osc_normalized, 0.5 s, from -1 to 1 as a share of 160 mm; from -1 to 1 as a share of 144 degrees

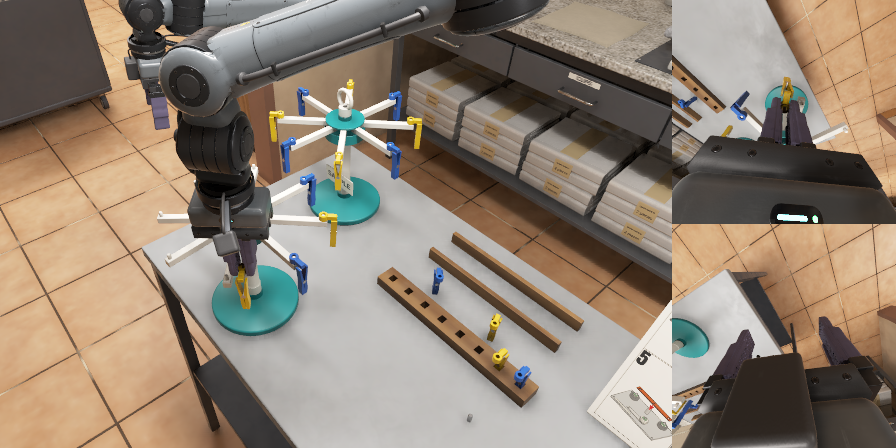R 608 -210 1024, 9 0 -100, 0 -100 0, 94. L 568 307 1056, -3 -3 -100, 90 -44 -1, 12. Base. Camera 643 820 1594, -28 -68 -68, -92 39 0

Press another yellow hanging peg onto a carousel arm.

[0.000, 0.000, 0.000, 0.000, 0.000, 0.000, -1.00, 0.119, -0.100, -0.068, -0.001, -0.001, 0.005, 1.00, 0.000, 0.000, 0.000]
